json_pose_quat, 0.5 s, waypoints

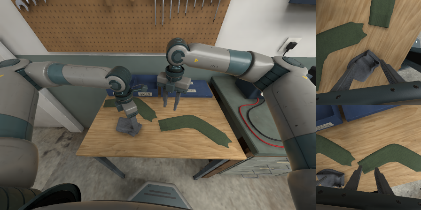R 503 -12 142, 0 0 -100, -33 -95 0, 42. L 434 178 70, 0 0 -100, -79 -61 0, 80. Base. Head 6 46. Camera 135 10 532, 68 8 -73, 11 -99 0
{"right": {"position": [0.503, -0.012, 0.142], "rotation": [0.000, -0.986, 0.165, 0.000], "gripper": 0.042}, "left": {"position": [0.434, 0.178, 0.070], "rotation": [0.002, 0.898, -0.439, -0.001], "gripper": 0.080}, "base": [0.000, 0.000, 0.000], "head": [0.112, 0.808]}

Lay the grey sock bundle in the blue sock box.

{"left": {"position": [0.442, 0.199, 0.070], "rotation": [0.000, 0.768, -0.640, 0.001], "gripper": 0.114}}
